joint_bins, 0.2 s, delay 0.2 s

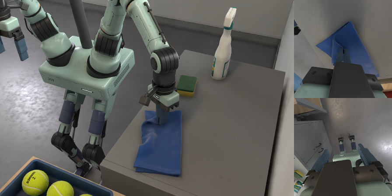R joints -46 19 0 81 -20 89 46, 296 23 1095, 0 0 -100, 0 -100 0, 94. L joints 14 8 -39 92 -1 60 102, 216 537 929, 0 0 -100, 43 90 0, 3. Torso joints 280. Camera 872 791 1581, -71 -33 -63, -43 91 0

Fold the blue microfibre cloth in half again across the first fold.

128 128 128 128 128 128 128 255 120 110 134 149 110 124 147 16 128
